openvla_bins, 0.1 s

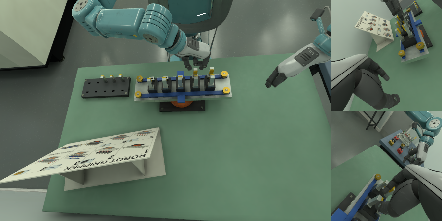R 104 -151 566, 13 36 92, 99 -2 -13, 12, tips 16 27 124, 16 66 126, 7 43 67. L 361 -96 533, 13 36 93, 87 -49 7, 24, tips 16 -20 124, 15 -74 125, 6 -44 74. Base. Camera 678, -13 -36 -92

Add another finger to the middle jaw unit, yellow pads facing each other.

118 125 125 130 134 143 34 128 128 128 128 128 128 128 128 128 128 128 128 128 128 128 64 128 128 128 128 128 128 128 128 128 128 128 128
